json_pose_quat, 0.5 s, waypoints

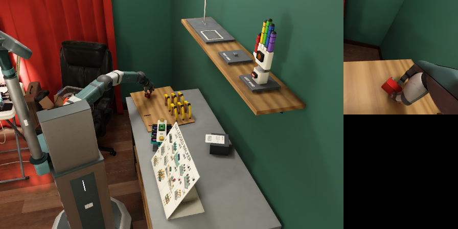R 437 -692 43, 5 2 -100, 40 -92 0, 13, tips 15 26 125, 15 64 126, 7 44 74. Base. Camera -1373 131 1258, 71 -40 -58, -49 -87 0
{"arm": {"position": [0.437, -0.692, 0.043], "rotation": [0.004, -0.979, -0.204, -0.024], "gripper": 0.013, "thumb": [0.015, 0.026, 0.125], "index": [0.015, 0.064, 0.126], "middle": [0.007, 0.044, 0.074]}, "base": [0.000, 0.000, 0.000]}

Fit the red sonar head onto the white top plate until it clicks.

{"arm": {"position": [0.437, -0.692, 0.042], "gripper": 0.000, "thumb": [0.018, 0.053, 0.115], "index": [0.019, 0.038, 0.116], "middle": [0.007, 0.044, 0.069]}}
